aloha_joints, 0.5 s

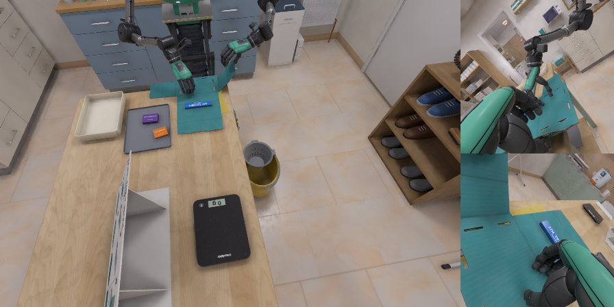R joints 22 22 -40 106 21 -70 15, 461 -33 898, 1 0 -100, 87 50 1, 35, tips 15 22 125, 21 71 125, 4 72 125, -13 73 122, -27 75 109. L joints 11 53 -16 103 111 -66 -72, 407 181 981, 7 -43 -90, -14 89 -43, 38, tips 15 -20 125, 21 -73 126, 4 -73 125, -13 -73 122, -27 -75 109. Torso joints 356. Base. Camera 1391 65 1657, -55 6 -83, 14 99 -2
[0.197, 0.923, -0.282, 1.795, 1.941, -1.160, -1.254, 0.40, 0.015, -0.020, 0.125, 0.021, -0.073, 0.126, 0.004, -0.073, 0.125, -0.013, -0.073, 0.122, -0.027, -0.075, 0.109, 0.387, 0.387, -0.699, 1.844, 0.372, -1.217, 0.262, 0.37, 0.015, 0.022, 0.125, 0.021, 0.071, 0.125, 0.004, 0.072, 0.125, -0.013, 0.073, 0.122, -0.027, 0.075, 0.109, 0.356, 0.000, 0.000, 0.000]

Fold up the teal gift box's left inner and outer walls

[0.575, 0.847, -0.590, 1.892, 1.583, -1.329, -0.873, 0.37, 0.015, -0.023, 0.124, 0.021, -0.073, 0.126, 0.004, -0.073, 0.125, -0.013, -0.073, 0.122, -0.027, -0.074, 0.109, 0.383, 0.386, -0.704, 1.833, 0.370, -1.209, 0.260, 0.40, 0.015, 0.021, 0.125, 0.021, 0.076, 0.126, 0.004, 0.072, 0.125, -0.013, 0.073, 0.122, -0.027, 0.075, 0.109, 0.356, 0.000, 0.000, 0.000]
